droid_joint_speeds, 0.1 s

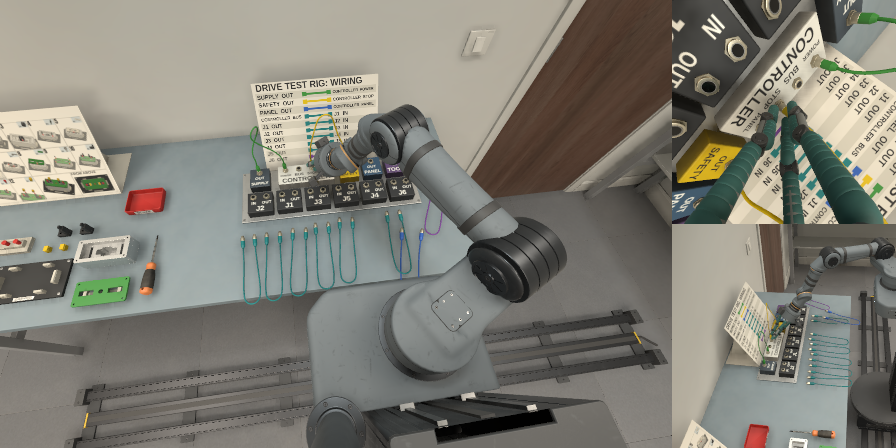R joints 62 -88 79 73 -9 -15 42, 686 142 72, 56 33 -76, -12 94 32, 17. Torso joints 889. Base. Head -8 62. Camera 3 160 904, 46 -7 -88, -14 -99 0

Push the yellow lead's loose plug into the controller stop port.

[0.01, -0.01, 0.00, 0.00, 0.00, 0.00, 0.00, 0.78, 0.001, 0.000, 0.000, 0.00, 0.00, 0.00]
